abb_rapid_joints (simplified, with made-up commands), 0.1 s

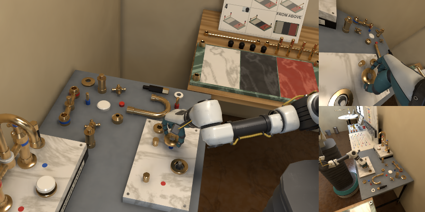R joints -20 33 111 -5 -74 73, 323 -452 76, 1 -1 -100, 56 -83 1, 33, tips 15 12 124, 15 76 125, 6 45 63, -11 42 56, -22 42 51. Torso joints 453. Base. Camera 504 299 938, -12 -72 -69, -99 9 8
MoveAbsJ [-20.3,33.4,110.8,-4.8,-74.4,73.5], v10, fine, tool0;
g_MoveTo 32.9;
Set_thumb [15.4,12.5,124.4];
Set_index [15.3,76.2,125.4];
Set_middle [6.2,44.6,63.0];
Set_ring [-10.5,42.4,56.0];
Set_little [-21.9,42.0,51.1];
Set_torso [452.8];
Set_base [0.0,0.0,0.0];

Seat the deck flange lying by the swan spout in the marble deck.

MoveAbsJ [-16.9,28.3,111.3,-6.8,-74.8,65.8], v300, fine, tool0;
g_MoveTo 17.4;
Set_thumb [15.9,25.6,122.9];
Set_index [16.9,63.1,123.1];
Set_middle [6.2,44.7,63.1];
Set_ring [-10.8,42.6,55.6];
Set_little [-21.2,41.2,51.6];
Set_base [0.1,-0.1,0.0];
